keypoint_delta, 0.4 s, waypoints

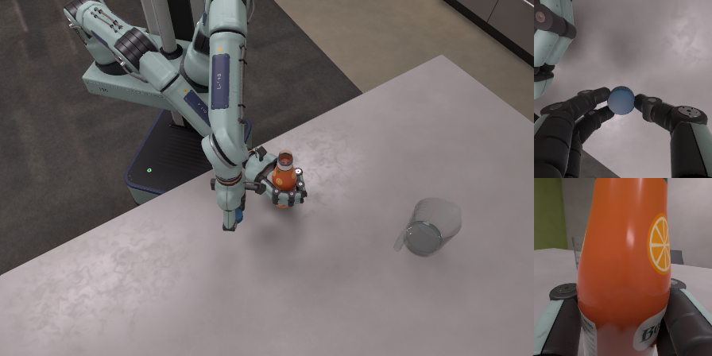R 90 984 604, 75 0 -66, -66 -1 -75, 0, tips 0 -11 173, 15 1 174, -15 1 174. L -86 970 536, 0 100 -1, -9 -1 -100, 29, tips 0 26 176, 15 -27 178, -15 -24 178. Camera 1085, 0 83 56, 100 0 0

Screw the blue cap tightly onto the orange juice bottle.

R496485494511501515513501513t500513494i500493497m500493497 L533406523514501518487500487t500478492i500520493m500516494
